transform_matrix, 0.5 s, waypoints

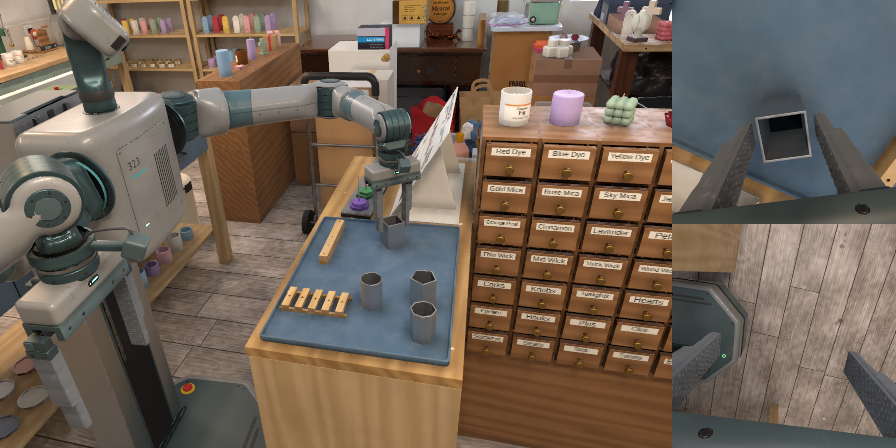R 306 -472 238, 0 0 -100, 0 -100 0, 128. L 607 235 68, 0 1 -100, -85 -53 0, 62. Camera 703 -872 715, -18 85 -50, 98 18 -6
right matrix: 1.000 0.000 -0.002 0.306 0.000 -1.000 0.000 -0.472 -0.002 0.000 -1.000 0.238; gripper: 0.128
left matrix: 0.532 -0.847 0.000 0.607 -0.847 -0.532 0.007 0.235 -0.006 -0.004 -1.000 0.068; gripper: 0.062

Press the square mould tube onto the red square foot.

right matrix: 1.000 0.001 -0.002 0.306 0.001 -1.000 -0.002 -0.472 -0.002 0.002 -1.000 0.238
left matrix: 0.532 -0.847 0.003 0.608 -0.847 -0.532 0.000 0.235 0.001 -0.002 -1.000 0.059
